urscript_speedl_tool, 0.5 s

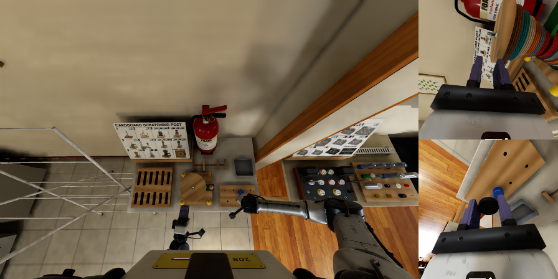R 200 906 -50, 1 100 0, -72 1 69, 37. L -124 789 -69, 9 0 100, 1 100 0, 24. Base. Head 0 69. Camera 1039, 0 93 36, 100 0 0

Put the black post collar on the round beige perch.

speedl(in_tool([0.000, 0.001, -0.053, 0.00, 0.00, 0.00]), a=5) # right
rq_move(167) # right
speedl(in_tool([0.000, -0.001, 0.000, 0.00, 0.00, 0.00]), a=5) # left
rq_move(189) # left
set_base([0.000, 0.000, 0.000])
set_head([0.00, 0.00])
